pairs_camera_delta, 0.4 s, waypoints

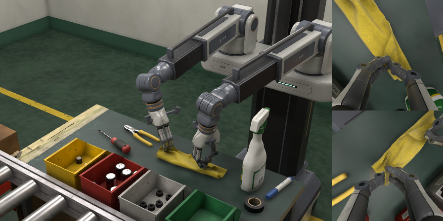R 2 127 1658, 26 91 32, 30 24 -92, 0, tips 0 -5 146, 12 4 148, -12 5 147. L 131 179 1584, -2 80 59, 91 -23 34, 0, tips 0 5 146, 12 -1 146, -12 -4 148. Camera 990, 0 -86 -50

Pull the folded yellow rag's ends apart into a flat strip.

R: position x=+0 y=+0 z=+0 thumb thumb_x=+0 thumb_y=+12 thumb_z=-6 index index_x=+0 index_y=-11 index_z=-5 middle middle_x=+0 middle_y=-7 middle_z=-3 | L: position x=+9 y=-8 z=-8 rotation rx=-1.2 ry=+1.9 rz=+4.1 thumb thumb_x=+0 thumb_y=-11 thumb_z=-5 index index_x=+0 index_y=+6 index_z=-3 middle middle_x=+0 middle_y=+11 middle_z=-5
